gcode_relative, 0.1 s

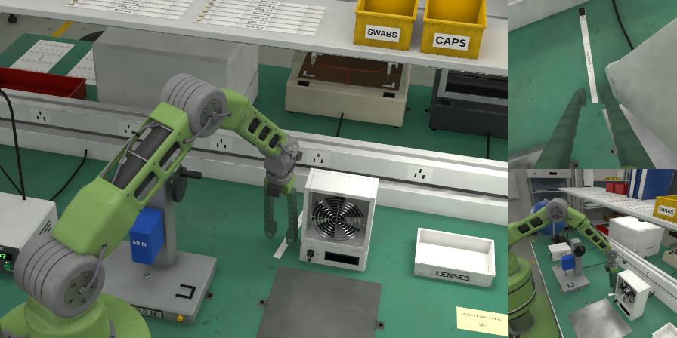R 717 -301 882, 16 -3 -99, -19 -98 0, 36. Camera -844 -570 2210, 80 18 -58, 24 -97 2

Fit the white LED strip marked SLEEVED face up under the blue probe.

G91 G1 X0.6 Y-0.2 Z-4.6
